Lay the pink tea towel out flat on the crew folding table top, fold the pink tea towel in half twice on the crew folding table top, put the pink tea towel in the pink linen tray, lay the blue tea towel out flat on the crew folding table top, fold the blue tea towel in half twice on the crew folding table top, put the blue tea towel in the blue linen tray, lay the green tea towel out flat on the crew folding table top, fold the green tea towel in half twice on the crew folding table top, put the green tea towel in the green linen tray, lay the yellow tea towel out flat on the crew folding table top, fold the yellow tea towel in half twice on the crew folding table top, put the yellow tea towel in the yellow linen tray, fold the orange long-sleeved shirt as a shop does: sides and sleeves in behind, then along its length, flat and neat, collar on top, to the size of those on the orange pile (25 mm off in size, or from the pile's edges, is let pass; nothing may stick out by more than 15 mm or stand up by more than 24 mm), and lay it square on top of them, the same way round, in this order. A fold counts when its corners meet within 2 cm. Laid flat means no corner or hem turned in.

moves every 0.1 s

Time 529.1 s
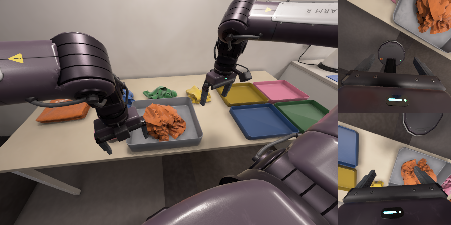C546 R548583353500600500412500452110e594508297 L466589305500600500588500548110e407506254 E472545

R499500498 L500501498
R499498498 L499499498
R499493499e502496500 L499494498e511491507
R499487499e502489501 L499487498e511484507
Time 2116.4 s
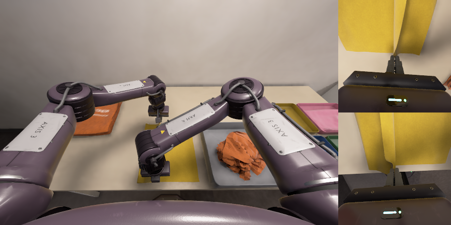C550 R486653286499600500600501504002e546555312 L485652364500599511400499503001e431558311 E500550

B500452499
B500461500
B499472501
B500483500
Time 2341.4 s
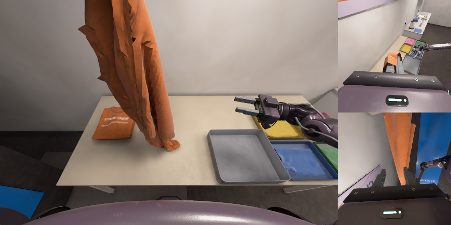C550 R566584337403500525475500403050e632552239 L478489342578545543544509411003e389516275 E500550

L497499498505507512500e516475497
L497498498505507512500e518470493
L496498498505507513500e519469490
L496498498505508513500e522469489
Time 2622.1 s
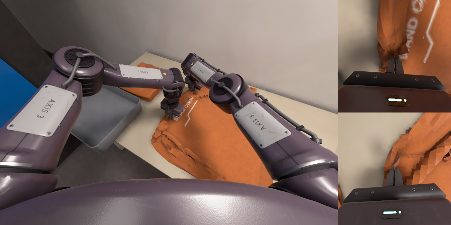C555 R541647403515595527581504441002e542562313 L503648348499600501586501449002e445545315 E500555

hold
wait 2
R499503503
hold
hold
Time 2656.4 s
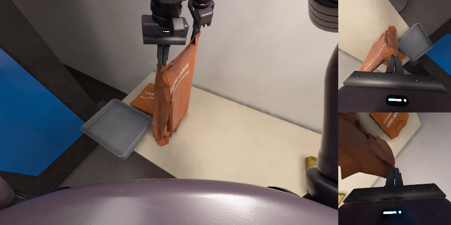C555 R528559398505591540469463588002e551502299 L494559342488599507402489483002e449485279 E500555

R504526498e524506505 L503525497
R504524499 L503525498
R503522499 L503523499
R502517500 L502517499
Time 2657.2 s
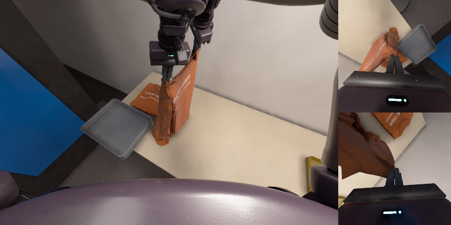C555 R531571396505591540469463588002e560505302 L497572340488599507402490483002e446488285 E500555

hold
hold
hold
R499502503
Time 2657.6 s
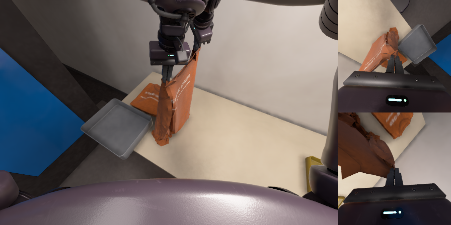C555 R531571396505591540469463588002e560505302 L497572340488599507402490483002e447488285 E500555

R498502504
R498503505
R498502504
hold
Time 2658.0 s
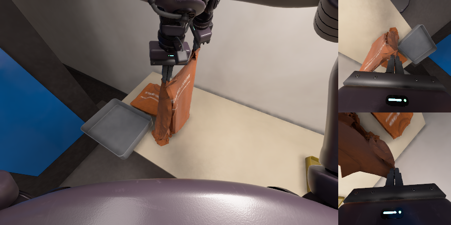C555 R531572397505592540469463588002e559506303 L497572340488599507402490483002e447488285 E500555

hold
L499501500
hold
B497494500
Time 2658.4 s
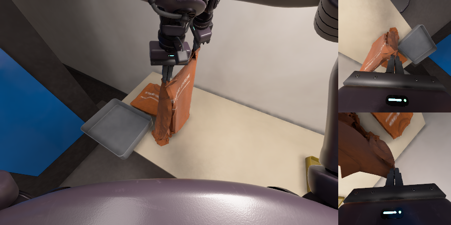C555 R531572397505591540469463588002e559506302 L497571340488599507402490483002e447488285 E500555

B490482500
B482469501
B478462501
B478462501
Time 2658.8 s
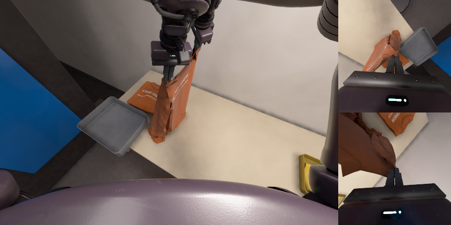C555 R533572396506592540469464588002e562506300 L499572339489599507402490483002e450488283 E500555

B483470500
B491483500
hold
hold
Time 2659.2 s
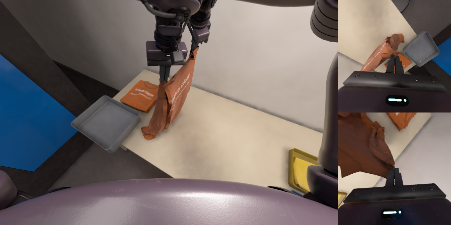C555 R527572396504592540470463588002e550506301 L493572339487599507402489483002e437488283 E500555

hold
hold
hold
hold
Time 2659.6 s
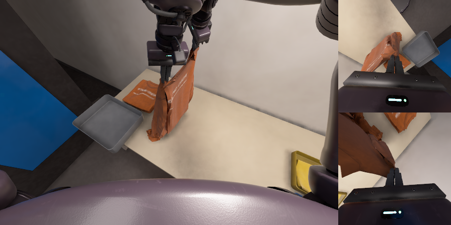C555 R530572395506592540469464588002e558505299 L496571338489599507402490483002e444487281 E500555

hold
hold
hold
R495500500 L495502499 B500500500
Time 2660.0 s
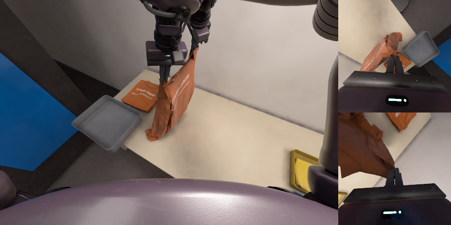C555 R528572396505592540469463588002e555505300 L494571339488599507402490483002e441487282 E500555

L501501497
R505500497
R503503497 L502503496
R499508498 L497508497
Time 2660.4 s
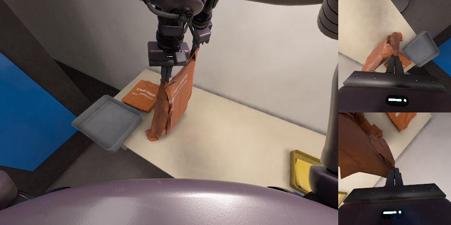C555 R529572395505592540469463588002e556505300 L496572338488599507402489483002e442488282 E500555

R496517500500500500500 L494516498
R495524500 L494523499
R497526500e518515508 L496527500
R500524500 L499526499
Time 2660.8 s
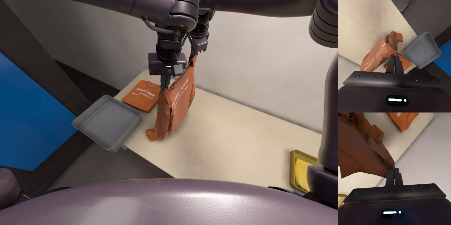C555 R529580396505592540470464588002e559509303 L495579338488599507402490483002e441491286 E500555

R501518498 L500519498
R500510497 L499511497
R498504497 L498505496
hold
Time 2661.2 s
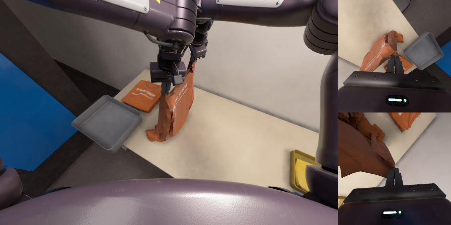C555 R529587395505592540470463588002e560512304 L495587338488599507402490483002e441493289 E500555

hold
hold
hold
hold
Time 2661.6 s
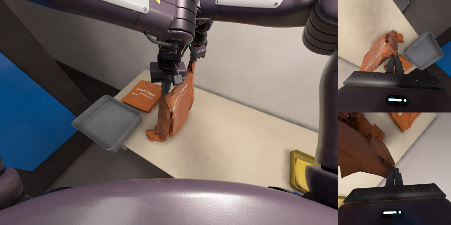C555 R529587395505592540470463588002e560512304 L495587338488599507402490483002e441493289 E500555

R499499498 L498499497
R499498496 L497499495
R499498496 L497499495
hold
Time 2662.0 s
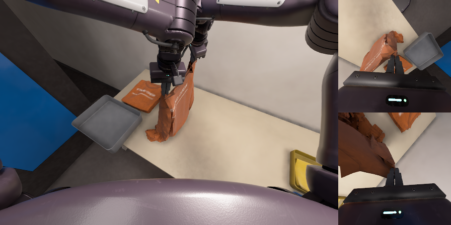C555 R529587395505592540470463588002e561511303 L495586337488599507402490483002e440493289 E500555

hold
hold
hold
B499498500
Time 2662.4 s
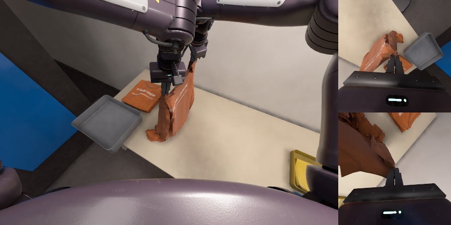C555 R529587395505592540470463588002e561511303 L495586337488599507402490483002e440493288 E500555

L498500498 B493490499
B484477499
B478467499
B476464498
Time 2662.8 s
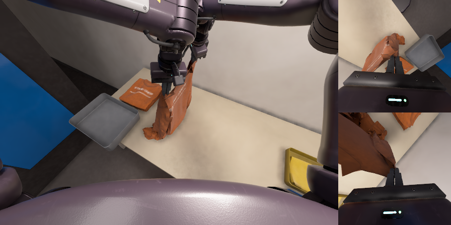C555 R530587394505592539469464588002e567511300 L496587337489599507402490483002e446493285 E500555

B480470498
R496501500 B489484499
hold
hold
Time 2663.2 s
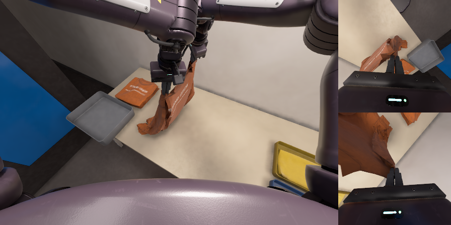C554 R529586396504591541470462588002e560512308 L495585339488599508402489483002e440493293 E500555

hold
hold
hold
hold
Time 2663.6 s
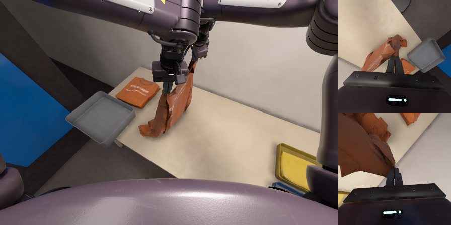C555 R532587396505592540470464588002e564512304 L497586338488599507402490483002e445493290 E500555

hold
hold
hold
L498502502
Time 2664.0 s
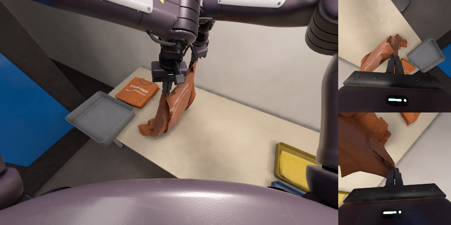C555 R531586396505592540470463588002e564512305 L497586339488599507402490483002e444493291 E500555

hold
hold
R499503501 L499503500
R497507501 L496506501
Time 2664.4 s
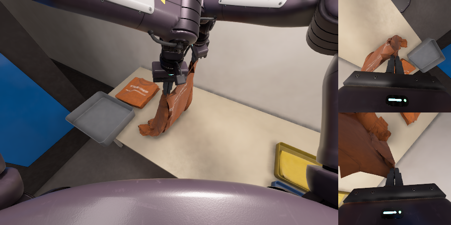C555 R531587396505592540470463588002e563512306 L497586339488599507402490483002e444493291 E500555

R497513502 L496513502
R498517502 L498519502
R500522501 L499523501
R500524501 L499524501
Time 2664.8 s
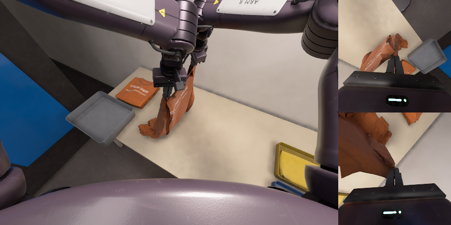C555 R531593396505592540470463588002e564515307 L497593339488599507402490483002e445496294 E500555

R499524502 L499523501
R499522502 L499520501
R499515502 L498514501
R499509501 L498509500
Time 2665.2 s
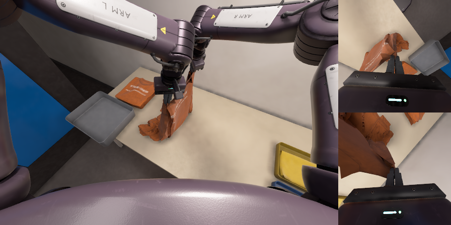C555 R531601396505592540470463588002e565519308 L497601339488599507402490483002e445500297 E500555

R500505501e509504500
L499502500
R499501502
hold
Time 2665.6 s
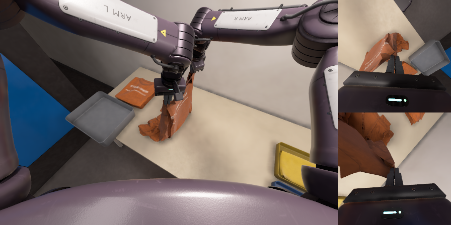C555 R531603396505592540470463588002e566520309 L497602339488599507402490483002e445501298 E500555

hold
hold
R499502502 L498502501
R499503503 L499502503
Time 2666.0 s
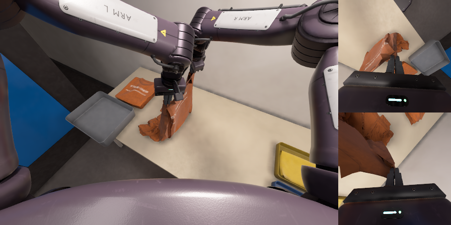C555 R531603396505592540470463588002e565520309 L497602339488599507402490483002e445501298 E500555

hold
hold
R499501502
hold
